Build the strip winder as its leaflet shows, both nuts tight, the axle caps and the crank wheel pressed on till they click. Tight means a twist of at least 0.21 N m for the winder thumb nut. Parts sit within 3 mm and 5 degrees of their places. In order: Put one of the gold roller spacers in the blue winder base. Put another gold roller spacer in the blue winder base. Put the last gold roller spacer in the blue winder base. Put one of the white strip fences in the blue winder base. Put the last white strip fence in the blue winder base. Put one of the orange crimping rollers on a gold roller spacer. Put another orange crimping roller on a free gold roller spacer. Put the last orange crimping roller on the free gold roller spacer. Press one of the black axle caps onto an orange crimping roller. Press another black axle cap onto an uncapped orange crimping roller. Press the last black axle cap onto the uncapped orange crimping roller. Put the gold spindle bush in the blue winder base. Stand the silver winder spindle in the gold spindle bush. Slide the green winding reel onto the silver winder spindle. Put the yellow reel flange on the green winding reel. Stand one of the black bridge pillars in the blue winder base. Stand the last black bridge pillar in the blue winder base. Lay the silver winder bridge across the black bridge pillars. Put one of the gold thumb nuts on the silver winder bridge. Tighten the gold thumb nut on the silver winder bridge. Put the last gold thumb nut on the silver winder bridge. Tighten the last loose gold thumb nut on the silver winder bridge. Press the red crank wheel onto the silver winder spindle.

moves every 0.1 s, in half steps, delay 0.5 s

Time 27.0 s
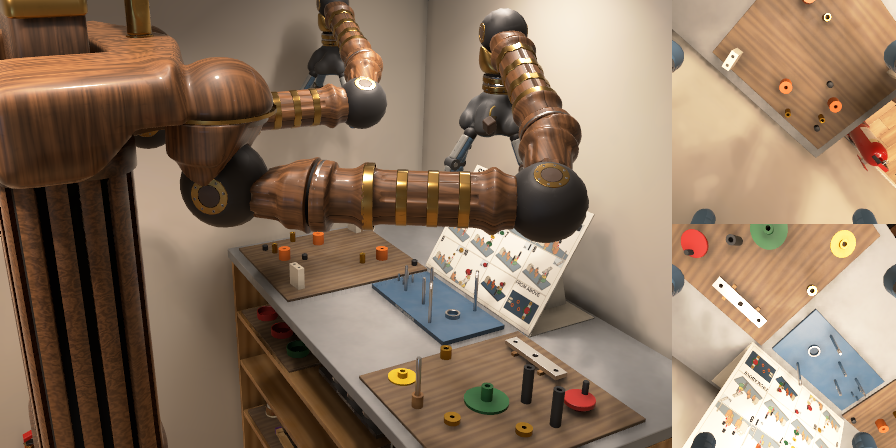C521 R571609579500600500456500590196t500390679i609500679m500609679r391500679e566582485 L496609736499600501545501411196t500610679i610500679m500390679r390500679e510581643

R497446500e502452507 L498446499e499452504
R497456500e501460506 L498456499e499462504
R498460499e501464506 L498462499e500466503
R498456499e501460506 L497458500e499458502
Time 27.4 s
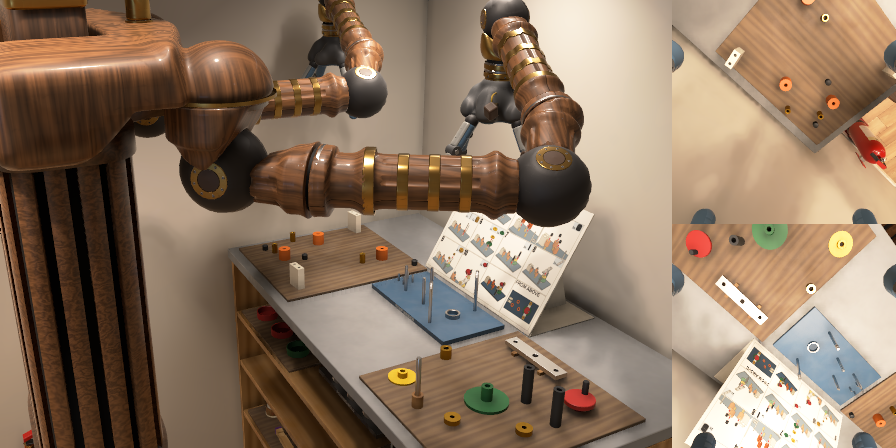C521 R571601579500600500456500590196t500390679i609500679m500609679r391500679e566577485 L496602736499600501545501411196t500610679i610500679m500390679r390500679e510576643

R496452499e501456506 L496454499e500454500
R496454499e501456506 L496454499e500456500
R496456499e502458504 L496454499e502458501
R498456499e501460506 L498456499e500460503
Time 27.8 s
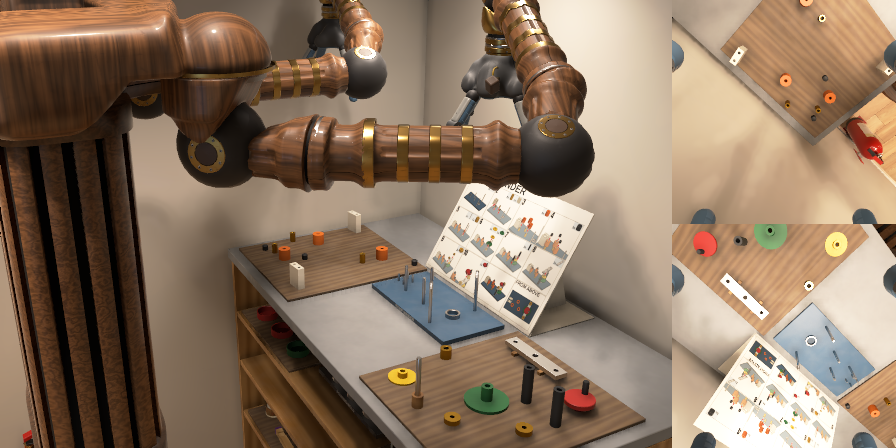C521 R571591579500600500456500590196t500390679i609500679m500609679r391500679e566566485 L496591736499600501545501411196t500610679i610500679m500390679r390500679e510565643

R498456499e501458506 L498456499e499460502
R497458500e501462506 L497460500e499462504
R497460500e501462506 L496460499e499460504
R496456499e501458506 L496456499e500460503
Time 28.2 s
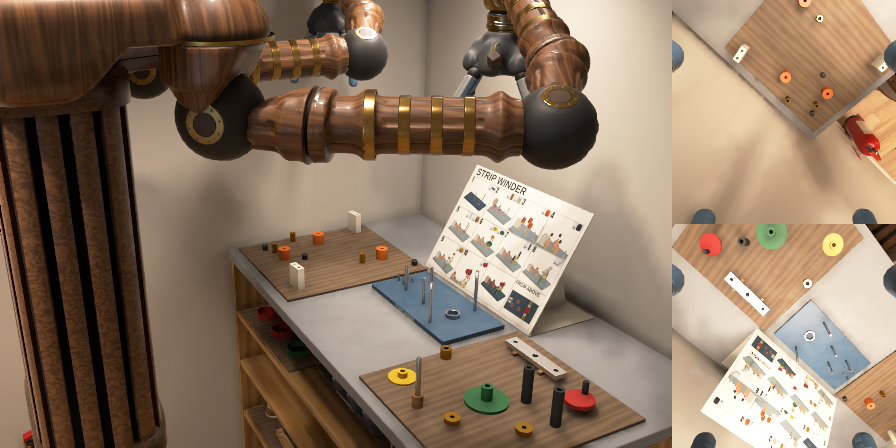C521 R571581579500600500456500590196t500390679i609500679m500609679r391500679e566557485 L496581736499600501545501411196t500610679i610500679m500390679r390500679e510556643

R496454499e502458504 L496454499e502456501
R496454499e501458506 L496456499e500456500
R497454500e501458506 L498454499e499458502
R498462499e501466506 L498462499e500468503
